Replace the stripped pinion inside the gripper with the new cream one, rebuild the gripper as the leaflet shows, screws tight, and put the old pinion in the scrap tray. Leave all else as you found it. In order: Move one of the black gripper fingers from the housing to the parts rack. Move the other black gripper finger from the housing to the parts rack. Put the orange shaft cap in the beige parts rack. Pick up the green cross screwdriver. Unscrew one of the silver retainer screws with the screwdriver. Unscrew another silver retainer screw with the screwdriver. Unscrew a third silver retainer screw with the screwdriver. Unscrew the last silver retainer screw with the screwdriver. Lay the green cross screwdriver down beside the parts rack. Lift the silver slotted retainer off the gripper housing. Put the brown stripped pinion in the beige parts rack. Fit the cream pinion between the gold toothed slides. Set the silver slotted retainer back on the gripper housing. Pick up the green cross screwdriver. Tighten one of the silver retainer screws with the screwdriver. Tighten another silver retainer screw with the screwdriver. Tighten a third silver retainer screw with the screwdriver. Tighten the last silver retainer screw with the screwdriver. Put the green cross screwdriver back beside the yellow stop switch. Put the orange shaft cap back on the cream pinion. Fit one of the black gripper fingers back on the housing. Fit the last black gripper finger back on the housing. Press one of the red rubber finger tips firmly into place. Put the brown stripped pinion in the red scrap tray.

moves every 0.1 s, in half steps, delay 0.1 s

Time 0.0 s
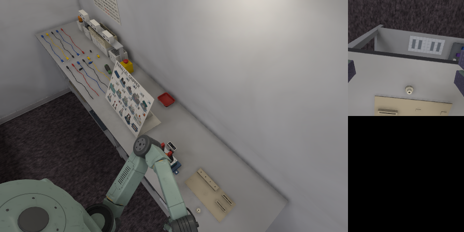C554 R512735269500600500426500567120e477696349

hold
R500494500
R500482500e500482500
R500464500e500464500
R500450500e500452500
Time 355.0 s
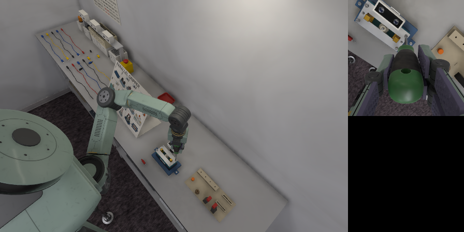C554 R510717362500600500598500481030e432678402

R502504501500516500500
R502506501500536500500
R502506501500570500500
R502506501500598500500
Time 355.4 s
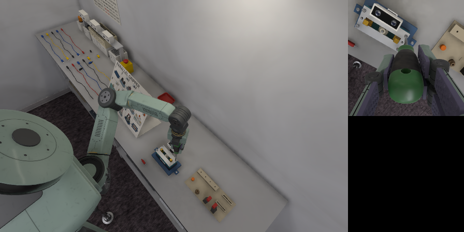C554 R510717362500600500594500465030e433680402

R502506501500614500500e513528509
R502506501500616500500e500508503
R502506501498618499500e498508503
R502506501500616500500e498504503
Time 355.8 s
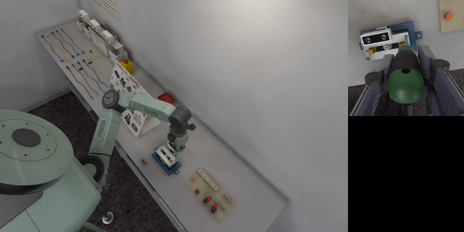C554 R510717362500600500540500408030e435685404

R502506501500618500500e493494500
R500506500500618500500e496502502
R499506502500616500500e494502501
R500506503500616500500e499504502
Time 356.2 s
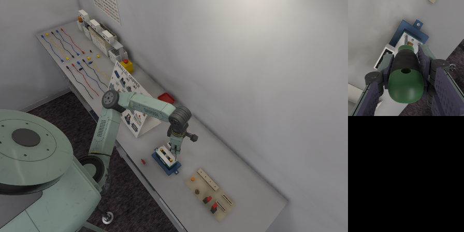C554 R510717362500600500460500408030e435685404

R502506501500618500500e499504502
R502506501500608500500e500506503
R502506501500572500500
hold
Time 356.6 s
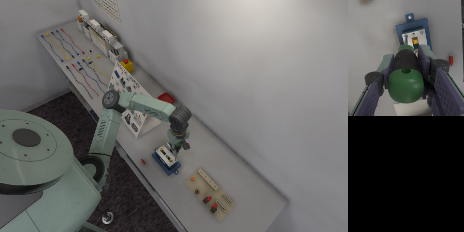C554 R510718362500600500408500462030e435685404

hold
hold
R500506500501536498500e490488497
R500506500501564498500e491492499
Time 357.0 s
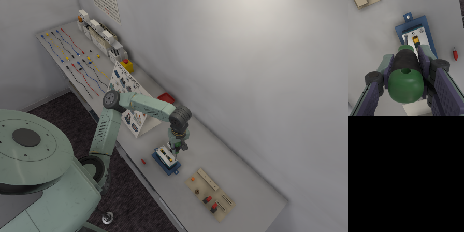C554 R510718362500600500405499468030e436686404

R500506500501554498500
hold
hold
hold
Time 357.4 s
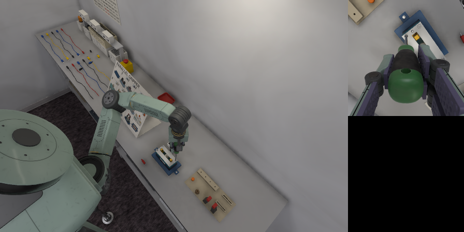C554 R510718362500600500400500496030e435685404

R502506501500494500500
R502504501500486500500
R502494501500488500500
R499484502
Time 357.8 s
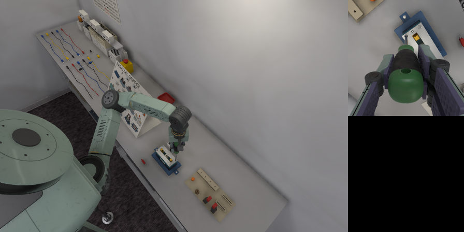C554 R510717362500600500400500491030e435684404

R499484502
hold
hold
hold
R500488500500498500500
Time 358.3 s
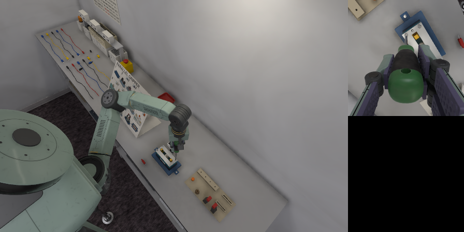C554 R510715362500600500401500490030e435683403

R496480502
R484482508500494500500
R468490517501488498500
R448496529500480500500
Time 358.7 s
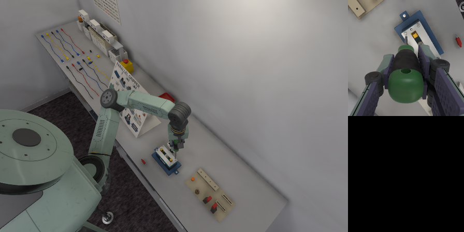C554 R509713363500600500401500487030e433682403

R431498539500472500500
R416500546499466502500
R416500546500466503500
R431500539500474503500e417504493
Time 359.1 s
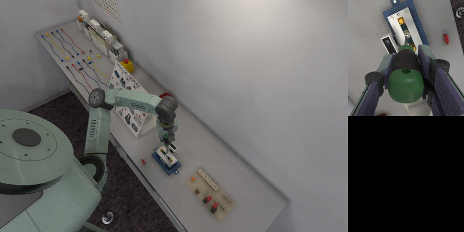C554 R495712371501600500405501469030e417683404

R452498527500482500500e434490485
R474500513500490500500e460486487
hold
hold
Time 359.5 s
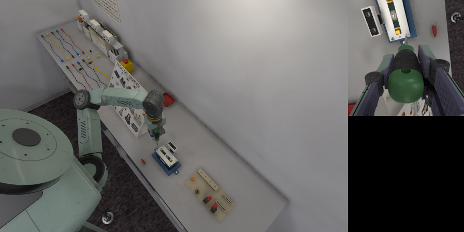C554 R484712377501600500410501456030e403682402

hold
R500498500500456500500
R500498500500410500500
R500498500500388500500e478452469
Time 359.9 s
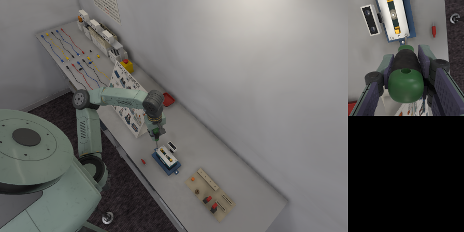C554 R484712377500600500416500446030e402681401

R500500500500390500500e488476482
R500500503500388500500e494490491
R499500502500388500500e497496498
R500498500500390500500e498498499
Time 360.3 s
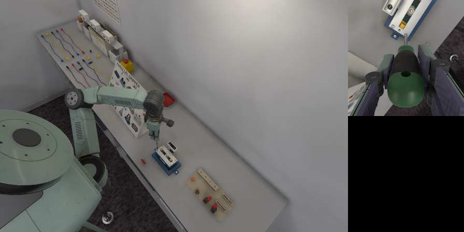C554 R484712377500600500480500402030e399674397

R500500500500388500500e502506504
R500500500500390500500e502502501
R500500500500392500500e498496499
R498500499502388501500e498498499
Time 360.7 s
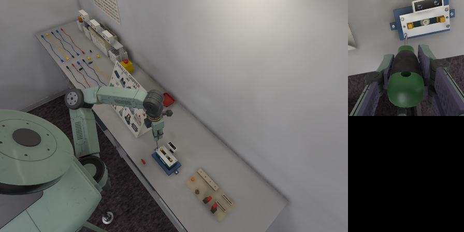C554 R484712377500600500556500417030e399674397

R501500498502390501500e504506505
R501498498500390500500e502506504
R500498500500388500500e498498499
R499500502500390500500e496494495
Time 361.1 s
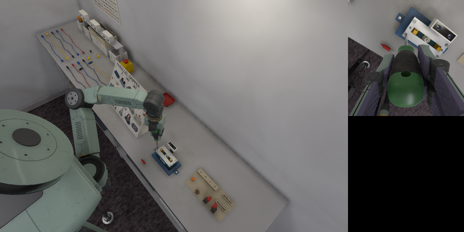C554 R484712377500600500599500483030e399674397

R500500500500390500500e498496496
R500500500500388500500e492480484
R500498500500396500500e489470477
R500498500500434500500
